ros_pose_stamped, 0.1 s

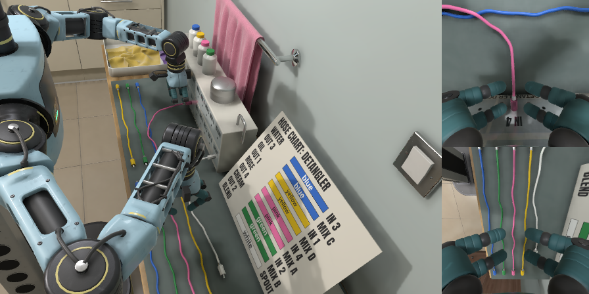R 363 -261 907, 0 0 -100, 100 0 0, 24, tips 19 -20 109, 19 20 109, -19 20 109, -19 -20 109. L 486 229 850, 5 0 -100, 6 100 0, 24, tips 19 20 109, 19 -20 109, -19 -20 109, -19 20 109. Base. Camera 224 -723 1590, 31 65 -69, 93 -34 10
right_pose: {position: {x: 0.3625, y: -0.2614, z: 0.9070}, orientation: {x: 0.707, y: 0.707, z: 0.000, w: 0.001}}
right_gripper: {position: 0.0240}
right_thumb: {thumb_x: 0.0186, thumb_y: -0.0200, thumb_z: 0.1090}
right_index: {index_x: 0.0186, index_y: 0.0203, index_z: 0.1093}
right_middle: {middle_x: -0.0186, middle_y: 0.0203, middle_z: 0.1089}
right_ring: {ring_x: -0.0186, ring_y: -0.0203, ring_z: 0.1093}
left_pose: {position: {x: 0.4863, y: 0.2294, z: 0.8500}, orientation: {x: 0.030, y: 0.999, z: 0.000, w: 0.023}}
left_gripper: {position: 0.0237}
left_thumb: {thumb_x: 0.0186, thumb_y: 0.0200, thumb_z: 0.1089}
left_index: {index_x: 0.0186, index_y: -0.0199, index_z: 0.1091}
left_middle: {middle_x: -0.0186, middle_y: -0.0200, middle_z: 0.1089}
left_ring: {ring_x: -0.0186, ring_y: 0.0200, ring_z: 0.1092}
base: {forward: 0.0000, left: 0.0000, turn_left: 0.000}

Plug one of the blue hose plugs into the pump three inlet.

right_thumb: {thumb_x: 0.0186, thumb_y: -0.0204, thumb_z: 0.1090}
right_index: {index_x: 0.0186, index_y: 0.0208, index_z: 0.1088}
right_middle: {middle_x: -0.0186, middle_y: 0.0206, middle_z: 0.1088}
right_ring: {ring_x: -0.0186, ring_y: -0.0209, ring_z: 0.1086}
left_pose: {position: {x: 0.4734, y: 0.2370, z: 0.8535}, orientation: {x: -0.014, y: 1.000, z: 0.000, w: 0.018}}
left_gripper: {position: 0.0239}
left_thumb: {thumb_x: 0.0186, thumb_y: 0.0201, thumb_z: 0.1088}
left_index: {index_x: 0.0186, index_y: -0.0198, index_z: 0.1089}
left_middle: {middle_x: -0.0186, middle_y: -0.0203, middle_z: 0.1092}
left_ring: {ring_x: -0.0186, ring_y: 0.0201, ring_z: 0.1088}
base: {forward: 0.0002, left: 0.0000, turn_left: 0.000}
